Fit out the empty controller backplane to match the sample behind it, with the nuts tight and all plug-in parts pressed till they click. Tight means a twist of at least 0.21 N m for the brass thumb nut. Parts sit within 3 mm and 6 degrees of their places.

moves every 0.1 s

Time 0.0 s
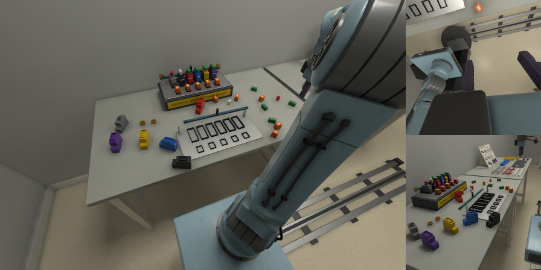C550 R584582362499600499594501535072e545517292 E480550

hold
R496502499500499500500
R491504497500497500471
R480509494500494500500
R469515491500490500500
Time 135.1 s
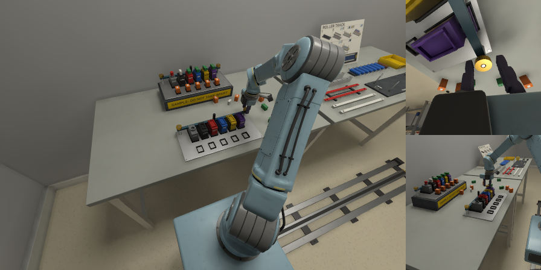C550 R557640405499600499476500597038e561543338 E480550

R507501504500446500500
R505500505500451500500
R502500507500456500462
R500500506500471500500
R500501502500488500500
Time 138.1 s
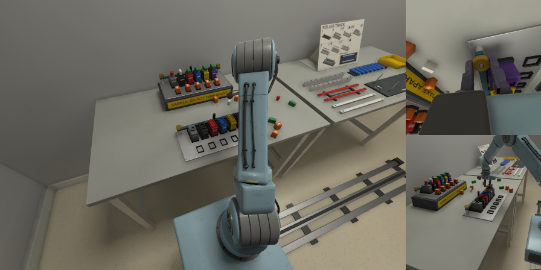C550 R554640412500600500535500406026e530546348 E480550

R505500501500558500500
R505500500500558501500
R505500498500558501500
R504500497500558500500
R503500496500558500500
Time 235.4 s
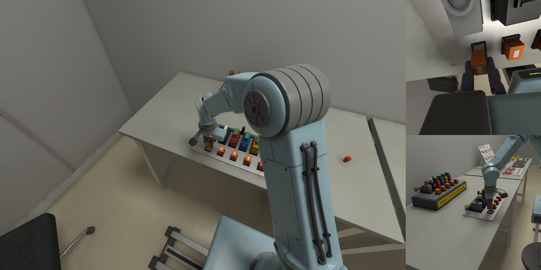C550 R503641357499600500591501459021e530538299 E524550

hold
hold
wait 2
R500504499499500499500
R501509499
R501511499499500499500
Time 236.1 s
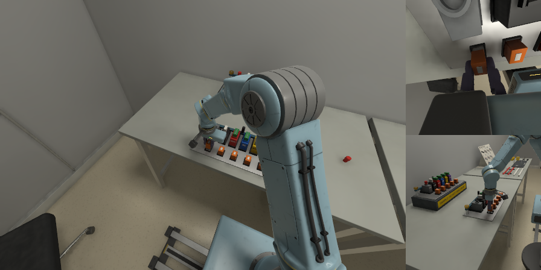C550 R504643357500600499591500459021e529539301 E524550

R501509499
R499508500
R501510501
R501512501
R501513501
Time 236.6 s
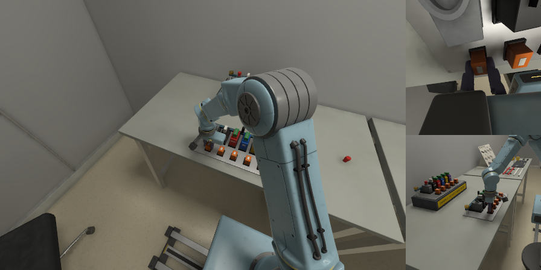C550 R504647357501600499591499459021e528541303 E524550

R501511501
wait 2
R501504501
R501499501
R501498501
hold
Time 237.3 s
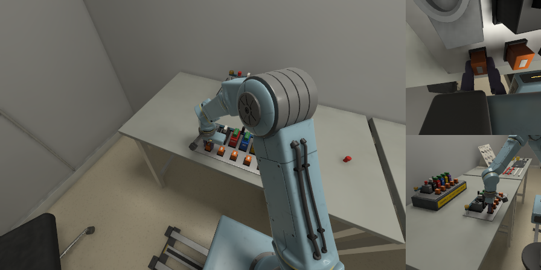C550 R504647356500600499591499459021e529541302 E524550

hold
R500499501
R500501501500500500511
hold
hold
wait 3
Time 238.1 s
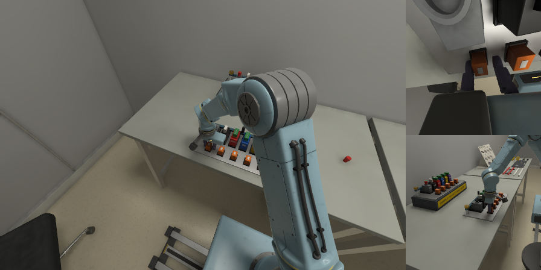C550 R504648357500600499591499459032e528541302 E524550

R498500501
R496499501
R497494501
R499486501
R501473500
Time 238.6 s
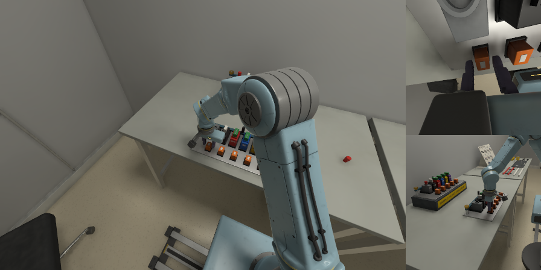C550 R502643357500600498591499459032e528540301 E524550

R504462499
R515459498
R528465497
R544479495
R555492494
